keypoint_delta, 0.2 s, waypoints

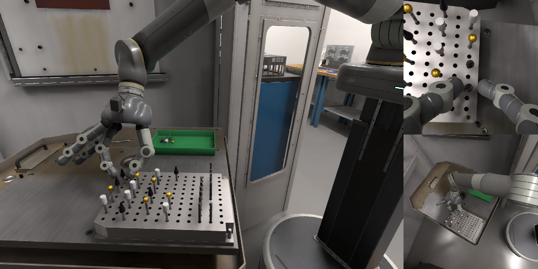R -189 281 422, -8 87 -49, -100 -8 3, 17, tips 0 -21 176, 30 124 157, 0 19 178, -30 123 159. Base. Camera 359, 0 41 91, 100 0 0

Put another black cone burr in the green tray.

R501509499491499500509501500t500505500i500499501m500494500r500502498 B500500500
